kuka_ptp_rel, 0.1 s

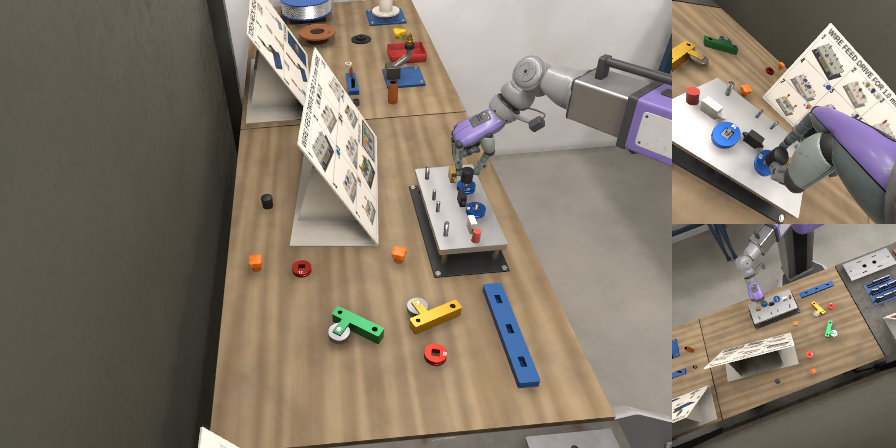R joints 65 86 86 33 -68 -65, 403 -512 121, 0 0 -100, 99 -14 0, 5, tips 15 29 122, 15 65 123, 7 33 70, -8 29 64, -17 31 57. Torso joints 708. Base. Camera 843 373 834, -12 -74 -67, -98 21 -5

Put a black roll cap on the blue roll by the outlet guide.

PTP_REL {A1 -0.01, A2 -0.11, A3 0.3, A4 0.02, A5 0.10, A6 -0.05}
GRIP(0.0)
